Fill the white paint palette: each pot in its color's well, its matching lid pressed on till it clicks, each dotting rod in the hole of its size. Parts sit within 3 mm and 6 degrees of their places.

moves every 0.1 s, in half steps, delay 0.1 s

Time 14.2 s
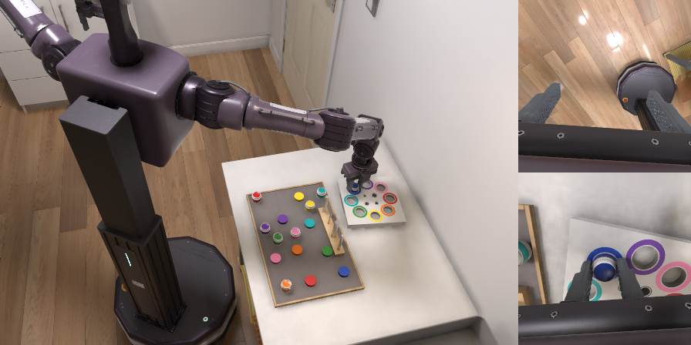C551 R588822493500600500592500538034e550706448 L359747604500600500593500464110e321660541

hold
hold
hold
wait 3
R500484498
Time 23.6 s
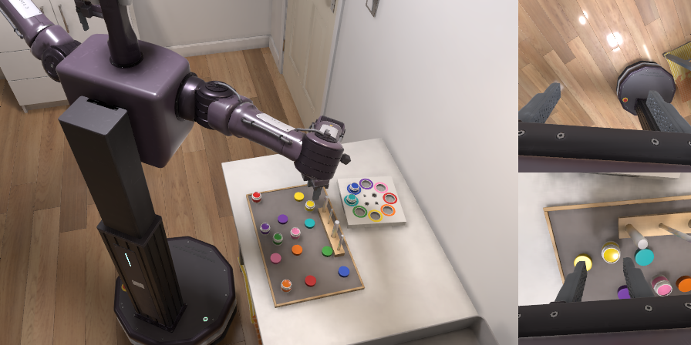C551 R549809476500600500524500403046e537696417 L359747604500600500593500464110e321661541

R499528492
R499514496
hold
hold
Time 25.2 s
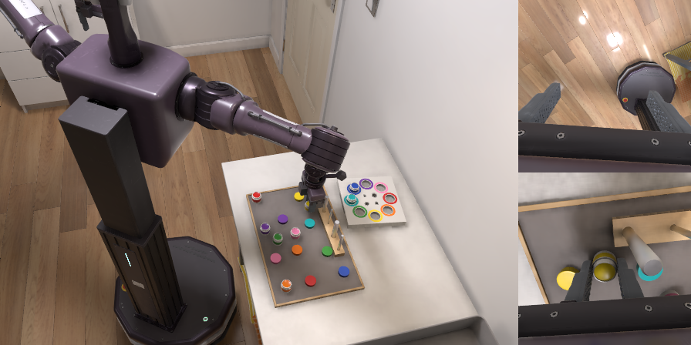C551 R548823474500600500522500402031e542698424 L359747604500600500593500464110e321661541

R498444498e479494467
R500426500e474492461
R507410505
R518408514
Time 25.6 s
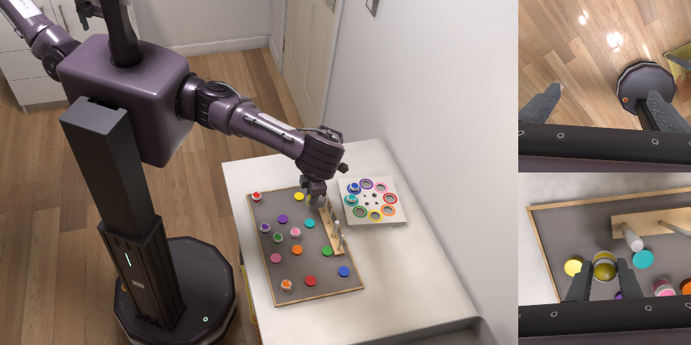C551 R548811474500600500522500402031e537696416 L359747604500600500593500464110e321661541

R548438526
R580472535
R600492524
R605500501
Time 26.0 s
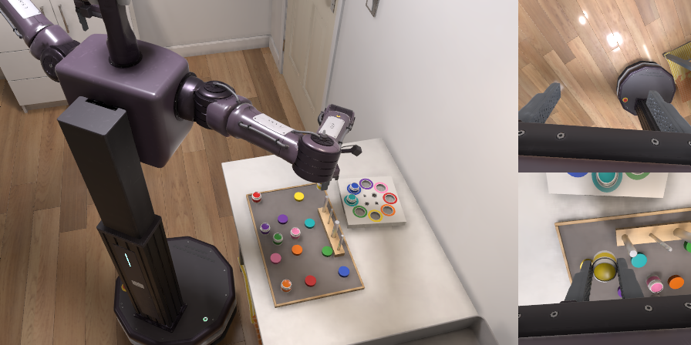C551 R559798479500600500522500402031e537696417 L358747604500600500593500464110e321660541

R602502476
R595500456
R590506447e510510517
R588516449
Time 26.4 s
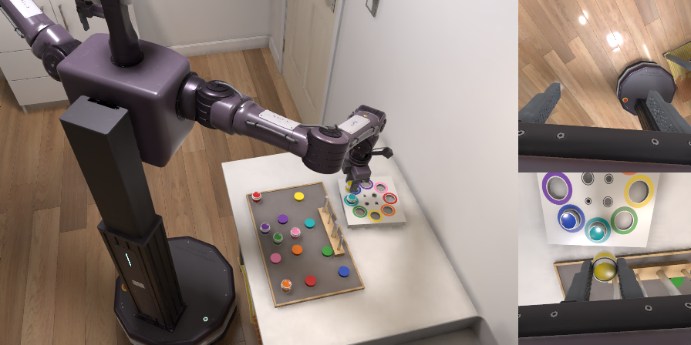C551 R581798476499600500522500402031e541697422 L359747604500600500593500464110e321661541

R582536462
R571554472
R546560485
R523554493
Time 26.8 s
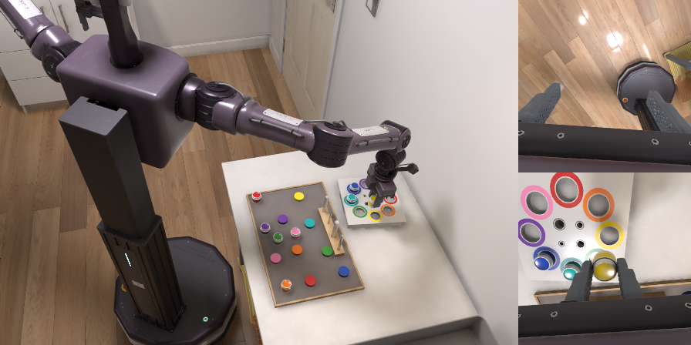C551 R599806467499600500522500402031e545700431 L359747604500600500593500464110e321661541

R507540495
R499526496
R496512499
hold
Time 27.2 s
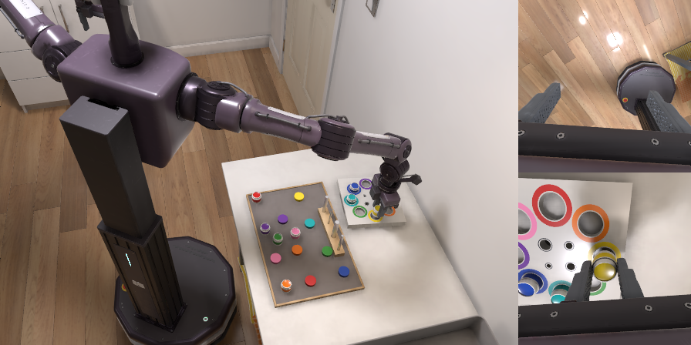C551 R603816466500600500522500402031e548703438 L359747604500600500593500464110e321661541

hold
R498498498
R498500498
R498502498
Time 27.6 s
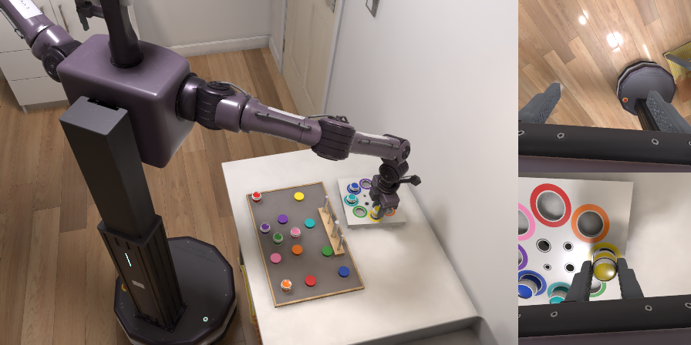C551 R603817466500600500522500402031e548704438 L359747604500600500593500464110e321661541

R496506501
R496508501
R498508500
R498506500
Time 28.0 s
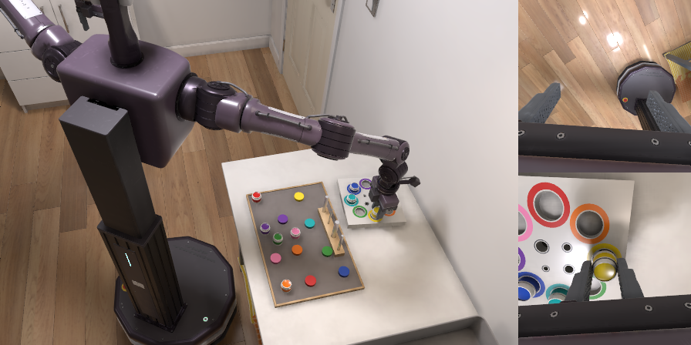C551 R603818466500600500522500402031e548704439 L359747604500600500593500464110e321661541

R498506500
R498506498
R498506498
R498506498
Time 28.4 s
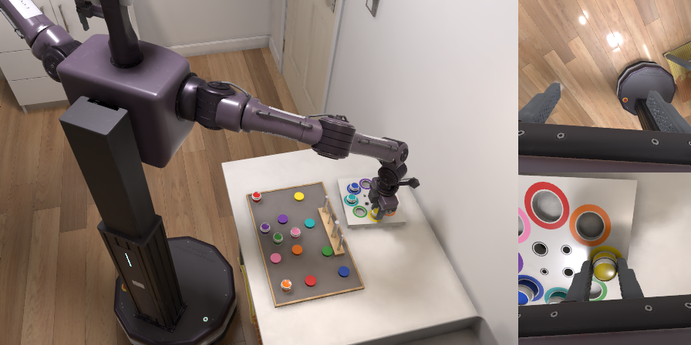C551 R603820466500600500522500402031e548705440 L359747604500600500593500464110e321661541

R496506499500500500515
R496504499500500500508
hold
hold
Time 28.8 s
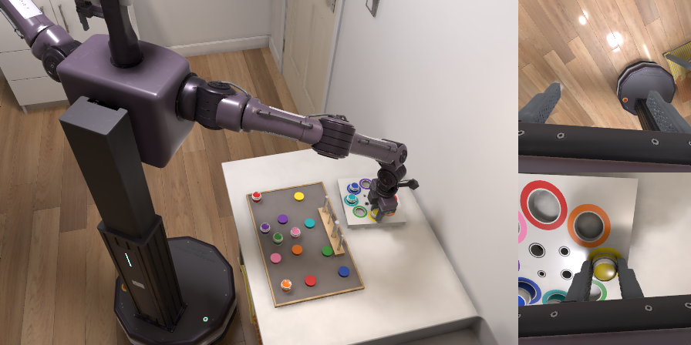C551 R603822466500600500522500402031e548705441 L359747604500600500593500464110e321661541

hold
hold
hold
hold
